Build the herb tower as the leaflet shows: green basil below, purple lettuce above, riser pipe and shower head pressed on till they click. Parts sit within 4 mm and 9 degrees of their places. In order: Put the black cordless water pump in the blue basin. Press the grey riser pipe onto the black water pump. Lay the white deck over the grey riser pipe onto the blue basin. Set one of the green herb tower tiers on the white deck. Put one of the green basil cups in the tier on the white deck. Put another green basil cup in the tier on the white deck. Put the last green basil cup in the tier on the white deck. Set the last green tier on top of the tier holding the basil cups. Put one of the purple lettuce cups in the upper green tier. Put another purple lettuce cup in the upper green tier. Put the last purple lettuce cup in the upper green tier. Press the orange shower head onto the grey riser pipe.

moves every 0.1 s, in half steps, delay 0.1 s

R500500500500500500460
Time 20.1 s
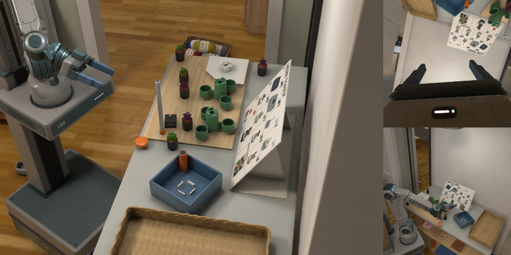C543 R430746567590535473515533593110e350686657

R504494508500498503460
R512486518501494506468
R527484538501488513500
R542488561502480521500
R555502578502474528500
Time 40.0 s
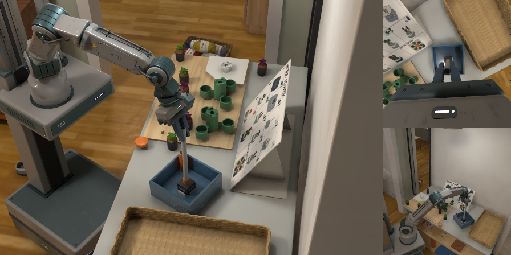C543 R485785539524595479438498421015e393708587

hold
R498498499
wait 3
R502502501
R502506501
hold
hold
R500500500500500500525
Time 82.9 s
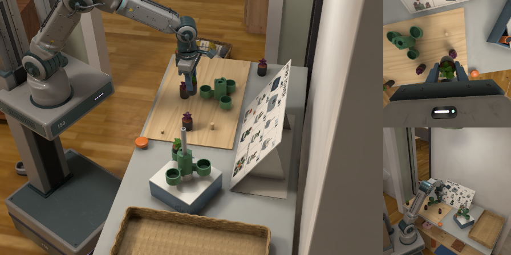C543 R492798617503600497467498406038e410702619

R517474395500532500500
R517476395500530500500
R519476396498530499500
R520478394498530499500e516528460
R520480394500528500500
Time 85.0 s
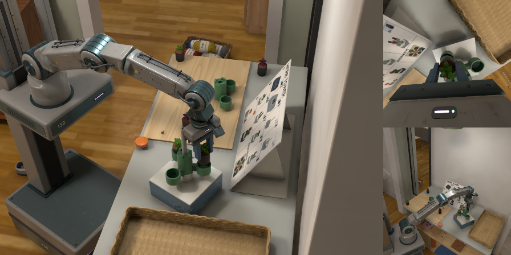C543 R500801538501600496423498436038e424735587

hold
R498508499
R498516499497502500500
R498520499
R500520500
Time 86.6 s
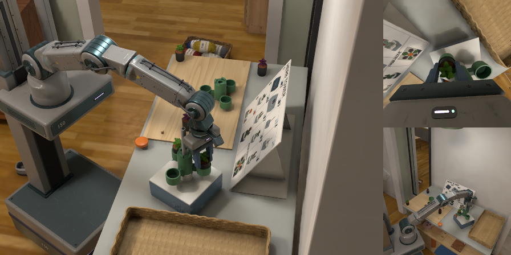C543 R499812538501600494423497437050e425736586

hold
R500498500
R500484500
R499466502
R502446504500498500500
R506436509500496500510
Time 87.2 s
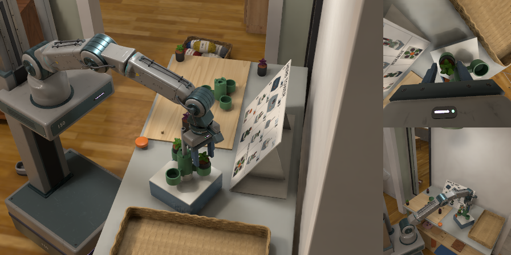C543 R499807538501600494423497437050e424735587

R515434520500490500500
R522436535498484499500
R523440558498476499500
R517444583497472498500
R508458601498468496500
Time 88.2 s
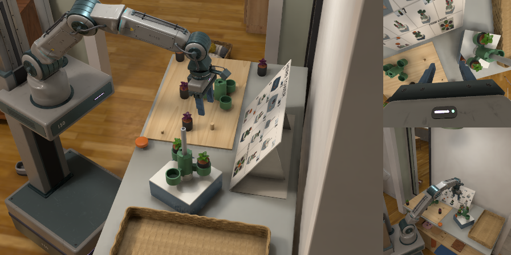C543 R503785577508599494460498409060e415712603

R479508610500462497500
R480510608500462497500
R481512607501462496500
R481512607501462496500
R483512605501462496500
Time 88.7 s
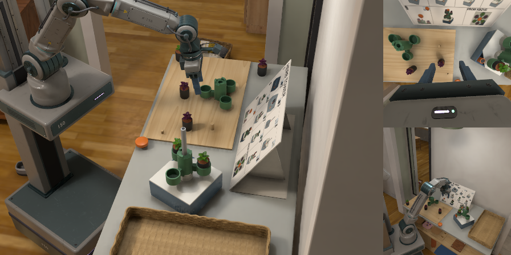C543 R498788606514599497494498400060e407702613

R483512608501462496500
R483512608502462497500
R483512608502462497500
R485512609502462497500
R484512613502462497500
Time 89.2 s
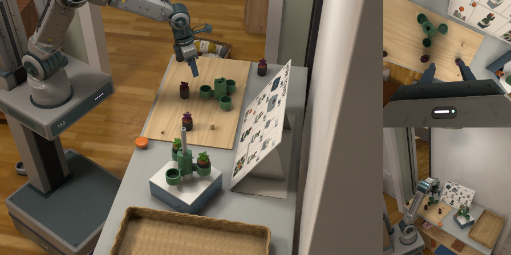C543 R494791635517598504529499404060e404698620

R485512612502462497500
R485512612502464497500
R487512613502466497500
R485514612502466497500e525512517
R485514612504468498500
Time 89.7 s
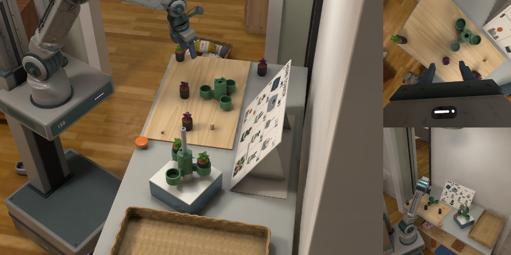C543 R490795666518598511559499420060e407698626

R486516610504470498500
R488518611504474498500
R488520611502480497500
R486526607501488498500
R483532605
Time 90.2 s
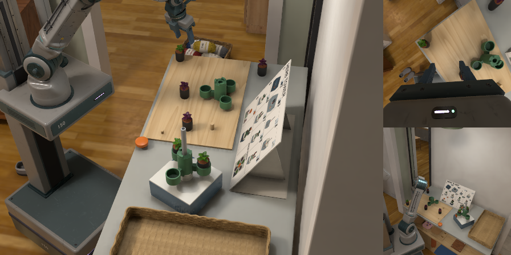C543 R487800695516597517577499436060e415703634

R482544599
R477556589
R471568570
R468570549
R473558528
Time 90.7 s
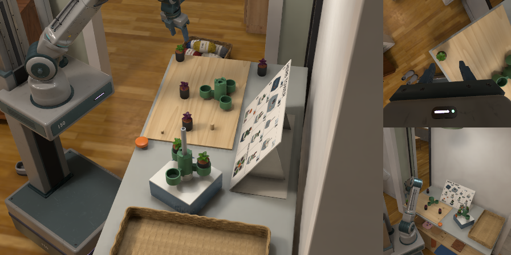C543 R481815719516597517577498436060e423709650

R481540513
R492520504
R497506500502500501500
hold
hold
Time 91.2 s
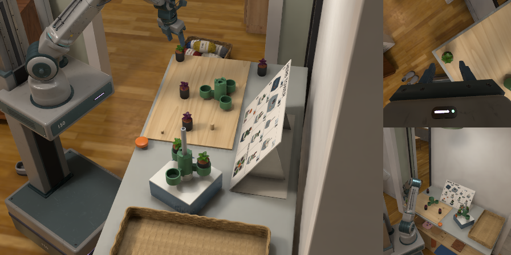C543 R477822721516597518577499436060e425712655

hold
R502510501
R503522502
R507540507
R509552511501500498500
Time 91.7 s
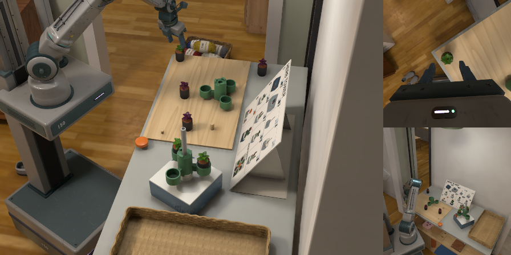C543 R478826722516597518577499436060e426713655

R509554511
R508546510
R507536507
R504526505
R502512501
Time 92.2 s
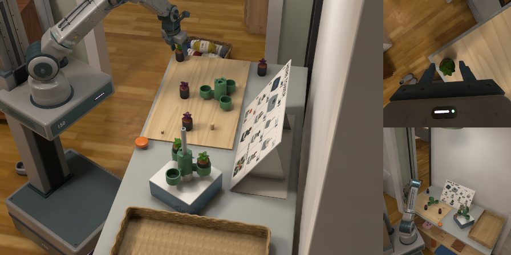C543 R480838724516597518577499437060e431721661

hold
hold
R500500500500500500473
hold
hold
hold
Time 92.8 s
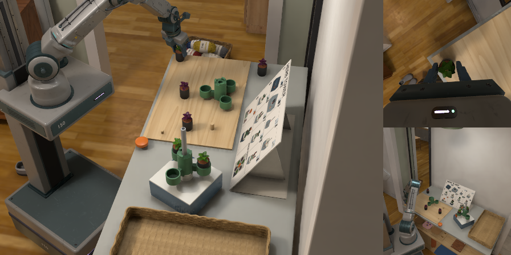C543 R480839724517597518577499437039e432722662

R500490500e501498491
R500474500500500500492
R500462497
R498458499
R500466500
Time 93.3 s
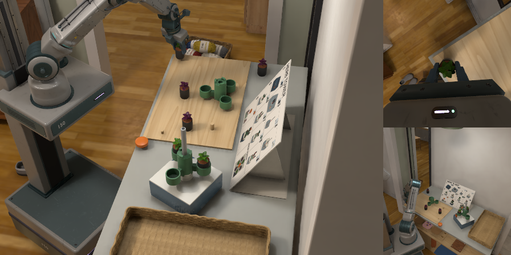C543 R480835724517597518577499436038e431720660

R500484500
hold
hold
R497488490500502500500
R491474479500504500500
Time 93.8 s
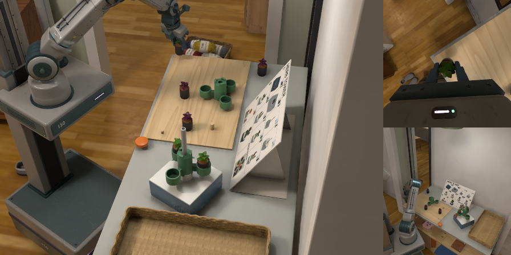C543 R480830725516597518577499437038e430718658

R482458456500506500500
R478452433500508500500
R476454415500508500500
R477460403500510500500
R479468397499510502500
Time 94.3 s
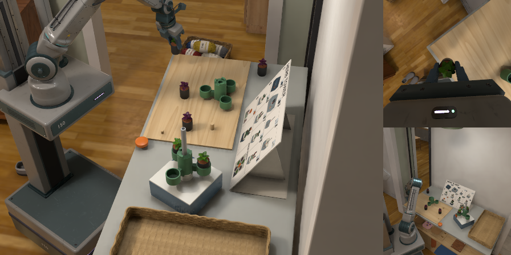C543 R476820711518597517573499432038e421707649

R479474395499512502500
R481478394500512500500
R483480393498512499500
R484482391497514500500
R486484390499514502500
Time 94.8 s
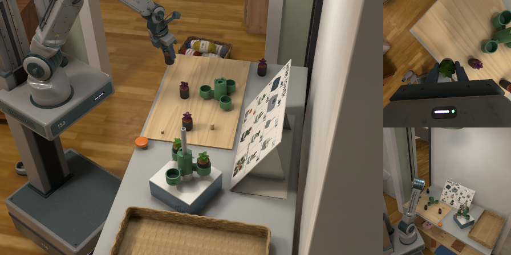C543 R470813683520597516565499424038e406697634

R488484392500514500500
R488484392500514500500
R488484392499514502500
R489486390499514502500
R492486389500514500500
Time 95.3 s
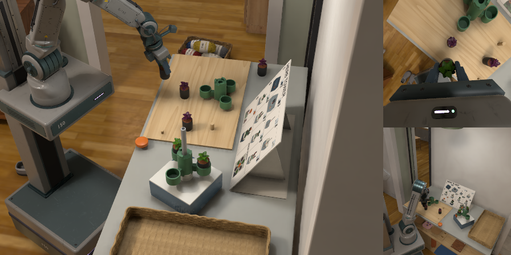C543 R467808654521597513555499416038e393692624

R494486391500516500500
R494486391498516499500
R494486391497514500500e472500470
R494486391499514502500
R496486390500516500500
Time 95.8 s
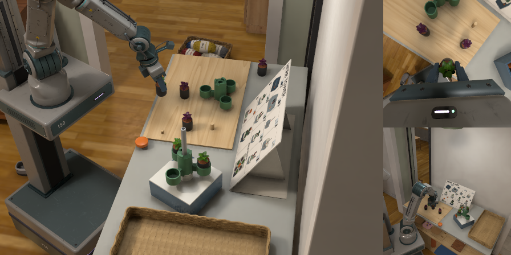C543 R464804624523597510543499410038e383690616

R499486390500516500500
R499486390500514500500
R500486388500514500500
R501486391500516500500
R503486392498516499500
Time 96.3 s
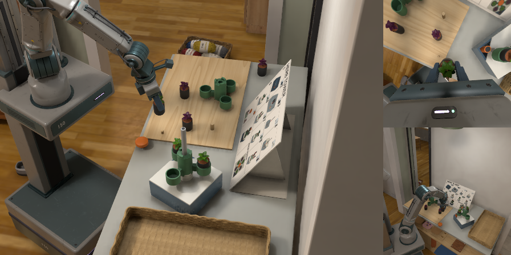C543 R464801595524597507530500405038e379693607

R505488391498514499500
R508488388500512500500
R509488389500512500500
R511490390500514500500
R514492390500514500500
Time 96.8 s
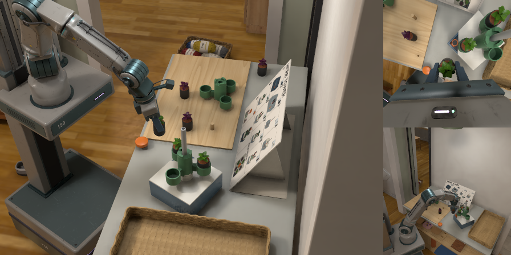C543 R465798565524597504518500402038e380698595

R520496392500512500500
R526500394498510499500
R532510405498510499500
R536520420498510499500
R533524445500508500500
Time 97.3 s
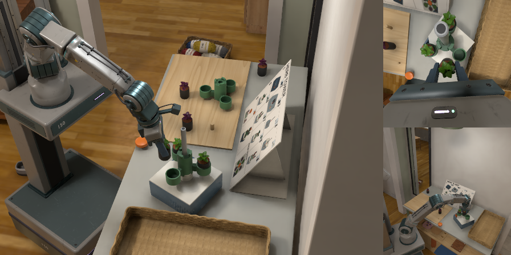C543 R470798537524597502507500400038e387710581

R526520470
R515510489498502499500
hold
hold
R499500502
